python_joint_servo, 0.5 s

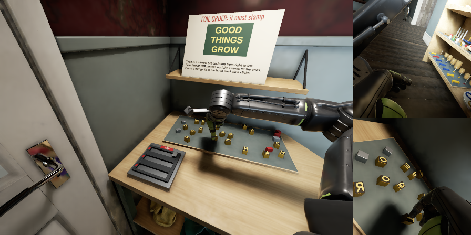R joints 125 69 -119 115 65 -85 71, 464 -391 930, -8 -13 -99, 87 -49 0, 21, tips 15 21 124, 15 72 125, 7 43 74, -10 40 65, -22 39 59. L joints 20 0 128 35 62 67 35, -62 380 401, -65 52 -56, 66 75 -7, 96, tips 15 12 123, 21 -106 124, 4 -106 125, -13 -107 122, -28 -104 102. Torso joints 305. Base. Head -26 31. Camera 101 -41 1297, 77 -38 -51, -44 -90 0
right.servo_j([2.186, 1.205, -2.085, 2.005, 1.130, -1.482, 1.247])
right.gripper.move(0.021)
right.move_thumb(0.015, 0.021, 0.124)
right.move_index(0.015, 0.072, 0.125)
right.move_middle(0.007, 0.043, 0.074)
right.move_ring(-0.010, 0.040, 0.065)
right.move_little(-0.022, 0.039, 0.059)
left.servo_j([0.351, -0.003, 2.230, 0.606, 1.081, 1.172, 0.616])
left.gripper.move(0.096)
left.move_thumb(0.015, 0.012, 0.123)
left.move_index(0.021, -0.106, 0.124)
left.move_middle(0.004, -0.106, 0.125)
left.move_ring(-0.013, -0.107, 0.122)
left.move_little(-0.028, -0.104, 0.102)
torso.move(0.305)
base.move(0.000, 0.000, 0.000)
head.move(-0.452, 0.535)

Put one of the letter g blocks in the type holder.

right.servo_j([2.161, 1.216, -2.116, 1.746, 1.130, -1.645, 1.645])
right.move_index(0.015, 0.071, 0.125)
right.move_ring(-0.010, 0.040, 0.066)
right.move_little(-0.021, 0.039, 0.058)
left.servo_j([0.351, -0.002, 2.230, 0.605, 1.081, 1.172, 0.617])
